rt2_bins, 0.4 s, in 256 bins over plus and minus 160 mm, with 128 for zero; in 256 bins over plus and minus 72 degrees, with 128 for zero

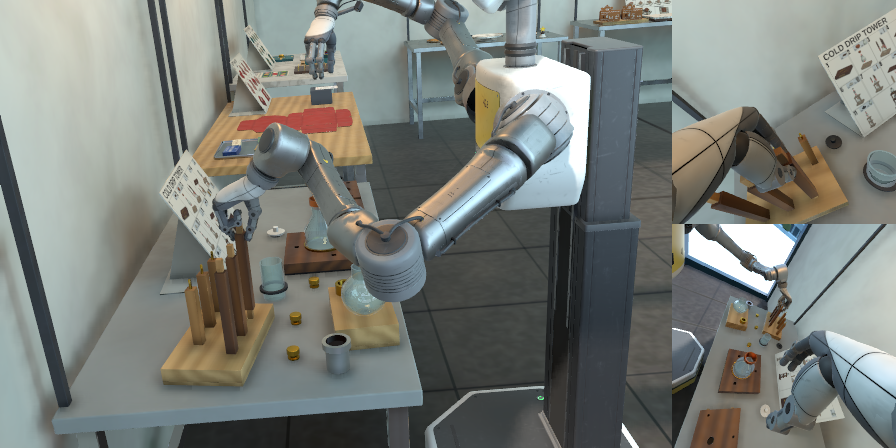R 463 -481 466, 0 0 -100, 45 89 0, 73, tips 11 6 134, 26 95 136, 7 95 136, -11 43 71. L 663 122 230, 3 -18 -98, -99 10 -4, 5, tips 16 -35 134, 17 -65 135, 7 -48 71, -11 -44 63. Base. Camera 456 1425 727, 1 -94 -35, -100 2 -7

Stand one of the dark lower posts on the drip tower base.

0 128 128 128 128 128 128 75 128 128 128 128 128 128 128 128 128 128 128 128 128 128 141 128 128 128 255 128 128 128 128 128 128 128 128 127 128 127 127 128 128 128
